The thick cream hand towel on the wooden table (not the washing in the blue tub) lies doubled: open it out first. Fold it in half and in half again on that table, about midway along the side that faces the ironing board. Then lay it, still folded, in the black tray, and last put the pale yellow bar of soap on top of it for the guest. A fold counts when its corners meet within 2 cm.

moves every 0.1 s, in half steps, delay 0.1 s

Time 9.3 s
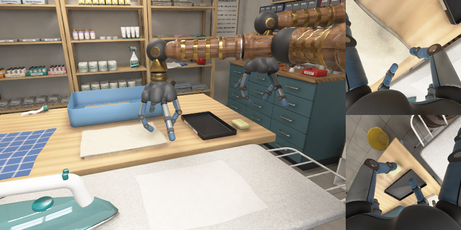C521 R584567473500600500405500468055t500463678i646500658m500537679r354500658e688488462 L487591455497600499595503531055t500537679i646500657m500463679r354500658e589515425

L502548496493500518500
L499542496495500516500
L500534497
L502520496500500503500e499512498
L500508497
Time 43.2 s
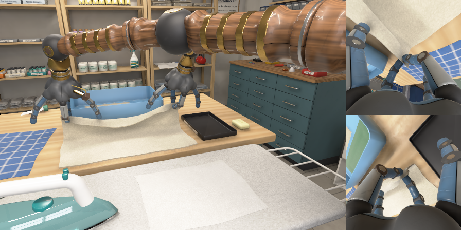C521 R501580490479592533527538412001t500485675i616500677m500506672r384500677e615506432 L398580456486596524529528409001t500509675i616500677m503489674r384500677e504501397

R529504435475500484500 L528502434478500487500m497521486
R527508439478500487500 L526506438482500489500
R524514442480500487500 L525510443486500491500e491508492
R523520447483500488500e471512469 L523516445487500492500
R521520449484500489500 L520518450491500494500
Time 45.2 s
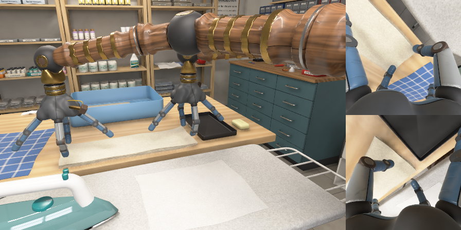C521 R513590457500600500531500405075t500453679i646500658m500547679r355500658e615511432 L409591422500600500531500405076t500548679i646500658m500452679r354500657e511502403

hold
R506496498
L503496498
hold
L502494496
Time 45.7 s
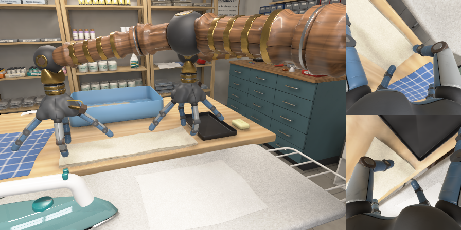C521 R514590457500600500531500405075t500453679i646500657m500548679r355500658e616511433 L409590422500600500531500405076t500548679i646500657m500452679r354500657e511502403

hold
R504496499
R506496498
Re490496490 L502496499
R506494498 L502492499t500497500m500503500
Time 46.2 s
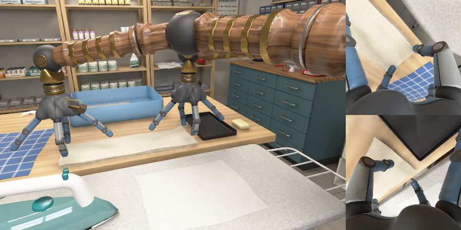C521 R514590457500600500531500405075t500453679i646500657m500548679r355500658e616511433 L409590422500600500531500405076t500548679i646500657m500452679r354500657e511502403

R506478498 L500476497t500496499i499500501m500506498r501500501
R507464500 L499456496t500498500i501500500m500502500r499500500
R510452500 L499444496500498500500t500499500
R516448501 L500444497500496500500
R520452503500504500500 L502456499500490500500r501500501
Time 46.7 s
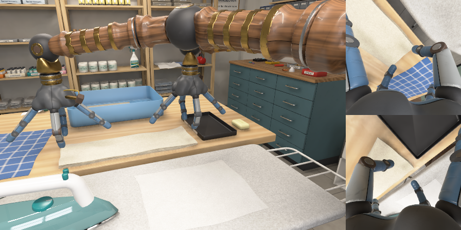C521 R515582458500600500531500405075t500453679i646500657m500548679r355500658e618507434 L408581422500600500532500405070t500545679i646500658m500455679r354500657e511498402

R524460505500508500500 L501470502500482500500
R536468508500512500500e523484520 L502484503500474500500r499500499
R550474510499518498500e539486528 L504494505501468502500
R568480514497524500500e556490541 L506498505501464502500
R580484517498530501500e568490546 L508498507500462500500
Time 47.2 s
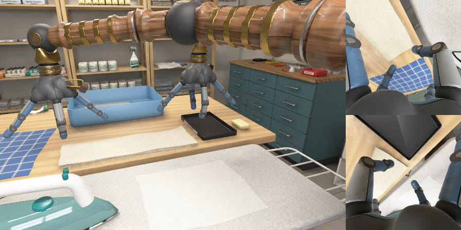C521 R524573460500600500520500402075t500453679i646500657m500548679r355500658e627501442 L408576423500600500553500415070t500545679i645500659m500455679r355500659e511496402

R585484519500532500500e570490542 L506496508500462500500
R583486517499532498500e567492535 L505498506500464500500
R580486517497532500500e567494532 L502498503500464500500e490508490
R582486518497532500500e567496529 L504500502501464502500
R583486517499532498500e567492525 L505498506501464502500
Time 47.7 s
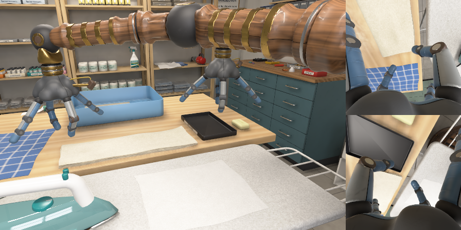C521 R547569465499600501489501401075t500453679i646500657m500548679r355500658e650497454 L408576425500600500580500440070t500545679i645500659m500455679r355500659e511497402

R585488519499532498500e564494522 L508500507500464500500
R585486519497532500500e567494519 L505498506500464500500
R583486517497532500500e565494516 L504498505501464502500
R583486517499532498500e567492512 L504498505501464502500
R583486520499532498500e567494509 L505498506502462499500
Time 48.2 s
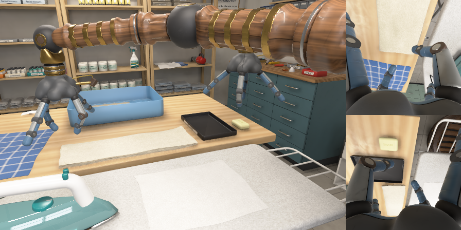C521 R569566470499600501459500409075t500453679i646500657m500548679r355500658e672493461 L409577427500600500596500473070t500545679i645500659m500455679r355500659e511498402

R583486520499532498500e563496507 L506498505502462499500
R582486518499532498500e568492504 L506498505500464500500
R580486517497530500500e564492502 L505498506501464502500
R576488515497528500500e560496500 L504498505501464502500
R565488513499526498500e549498498 L506498505500468500500
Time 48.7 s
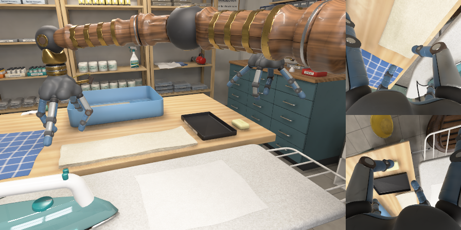C521 R591563476499600500433500426075t500453679i646500657m500548679r355500658e694490462 L409577429500600500600500509070t500545679i645500659m500455679r355500659e511499402

R554490512499522498500e538496497 L505500504500472500500
R542494509499516498500 L502498503500478500500
R532496506499510498500 L503498500500484500500
R520496503500506500500 L504498499501492502500
R507498500500502500500 L504496499501498502500
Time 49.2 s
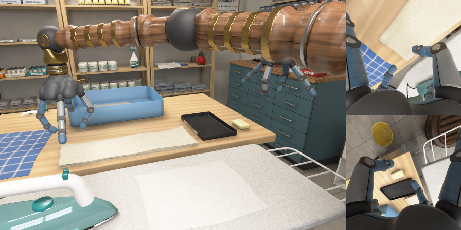C521 R603561479500600500422500438075t500453679i646500657m500548679r355500658e706488461 L410577431500600500595500531070t500545679i645500659m500455679r355500659e510500402

hold
L503498498500500500500
L503498498
hold
hold
L504496499
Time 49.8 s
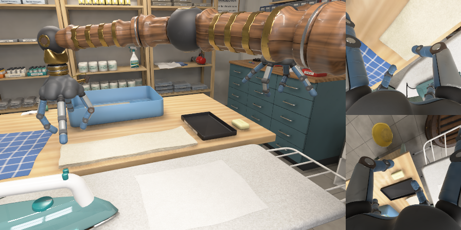C521 R603561479500600500422500438075t500453679i646500657m500548679r355500658e707488461 L410577431500600500595500531070t500545679i645500659m500455679r355500659e511500402

L503496500
hold
hold
hold
R504498499 L499518496500500497500t500499500i501500499m500502500
L494542495502500496500t500495498i499500500m500509497r501500500
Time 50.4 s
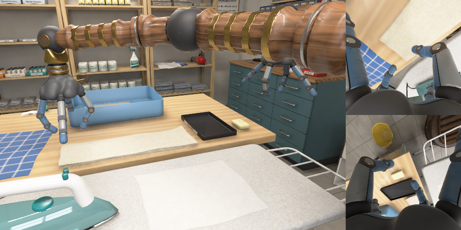C521 R603561479500600500422500438075t500453679i646500657m500548679r355500658e707488461 L410577431500600500595500531070t500545679i645500659m500455679r355500659e511500402

L488558494504500495500t500499500i501500499m500503499r499500499
L488558497502500493500t500495498i500500499m500508497r500500499
L492552496t500501501i505500496m500497501r496500496
L496540498503500498500t500499500i504500496m500502500r496500497
L502532499t500502501i503500497m500496502r497500497e473520475
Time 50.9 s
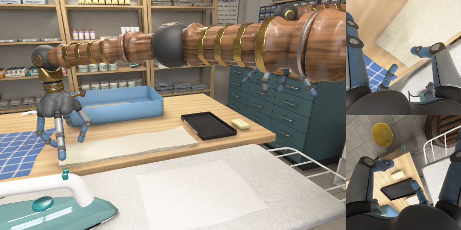C521 R603561479500600500422500438075t500453679i646500657m500548679r355500658e707488461 L406592430505600501595495532059t500540677i641500662m500462677r359500662e501510394

L503528498t500501501i505500496r495500496
L503524498r497500497
L503524498t500498500i505500495m500501500
L506514498i503500497m500504499r500500499
L506502498502500499500t500493498i499500500m500510497r504500504
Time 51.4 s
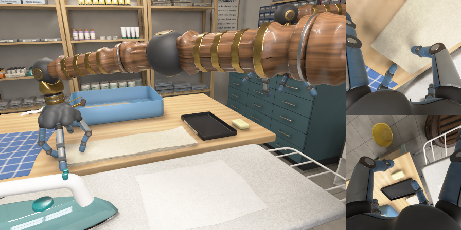C521 R603561479500600500422500438075t500453679i646500657m500548679r355500658e707488461 L406601431506600502595494532064t500542679i644500660m500458679r355500658e498514391

Lt500496500i504500496m500503500r499500500
L505500496t500493498i503500497m500509497r501500501
L505498496500500500500t500486494i501500499m500518492r504500503
L506498498t500479490i497500502m500529485r507500506
L506498498500500500500i494500504m500524488r507500506
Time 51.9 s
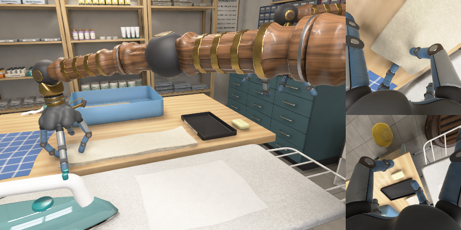C521 R603561479500600500422500438075t500453679i646500657m500548679r355500658e707488461 L406601431507600502595492531046t500534677i639500663m500469676r359500662e498514390

Lt500489496i495500504m500515493r506500504
R503498498 L508496497502500499500t500494499i497500502m500507499r505500504
Lt500495500r505500503
L506496498500500497500t500493498i499500500m500506500r506500504
Lt500489497i498500501m499509499
